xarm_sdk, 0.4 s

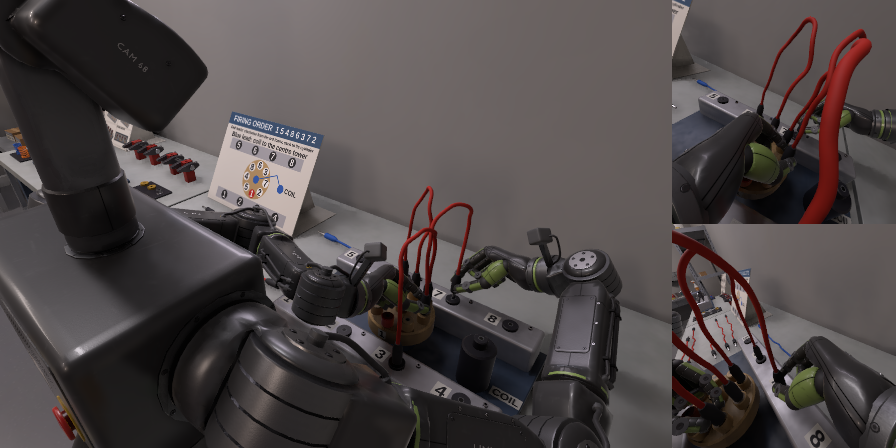R 524 -163 117, -43 64 -64, 79 61 7, 3, tips 16 34 124, 16 59 125, 6 45 63, -10 43 55, -22 42 50. L 416 -144 127, 49 -65 -58, -80 -60 0, 2, tips 18 -36 124, 16 -60 125, 7 -46 62, -10 -43 55, -22 -42 51. Base. Camera -80 -381 602, 65 57 -50, 65 -76 -2
right.set_servo_cartesian([523.8, -163.5, 117.3, 173.4, -49.8, 132.7])
right.set_gripper_position(28)
right.move_thumb(16.1, 33.6, 123.8)
right.move_index(15.8, 58.7, 125.3)
right.move_middle(6.4, 44.9, 62.6)
right.move_ring(-10.2, 42.8, 55.4)
right.move_little(-22.2, 42.3, 50.3)
left.set_servo_cartesian([416.4, -143.5, 127.2, -179.8, -54.5, -53.1])
left.set_gripper_position(20)
left.move_thumb(17.6, -35.5, 123.6)
left.move_index(16.4, -60.1, 124.8)
left.move_middle(6.5, -45.6, 62.2)
left.move_ring(-10.1, -43.4, 55.4)
left.move_little(-22.2, -41.7, 50.6)
base.move(0.0, 0.0, 0.0)

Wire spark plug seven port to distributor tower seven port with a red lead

right.set_servo_cartesian([522.9, -163.5, 99.1, 173.6, -49.8, 132.5])
right.set_gripper_position(0)
right.move_thumb(21.1, 73.6, 100.8)
right.move_index(24.8, 18.7, 99.3)
right.move_middle(6.4, 44.7, 63.2)
right.move_ring(-10.7, 42.5, 55.9)
right.move_little(-21.7, 42.4, 50.2)
left.set_servo_cartesian([417.1, -144.5, 123.8, -180.3, -53.9, -52.8])
left.set_gripper_position(0)
left.move_thumb(21.1, -75.0, 100.8)
left.move_index(23.9, -21.0, 100.9)
left.move_middle(6.5, -45.6, 62.3)
left.move_ring(-10.2, -43.5, 55.0)
left.move_little(-21.8, -41.7, 50.7)
